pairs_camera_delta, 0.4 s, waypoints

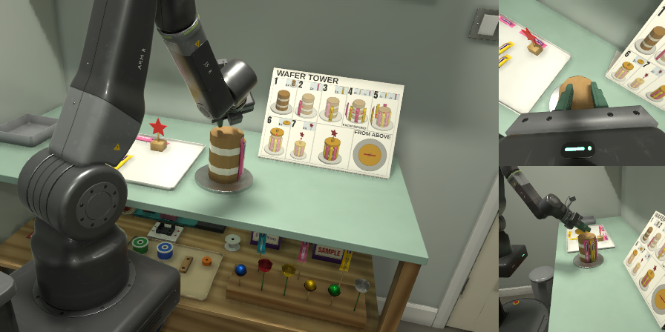R -60 -124 1047, -13 27 95, 93 -31 21, 33. Base. Camera 561, 9 -88 -46

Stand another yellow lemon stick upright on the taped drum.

position x=-146 y=-6 z=+42 rotation rx=-21.7 ry=+18.0 rz=-0.3
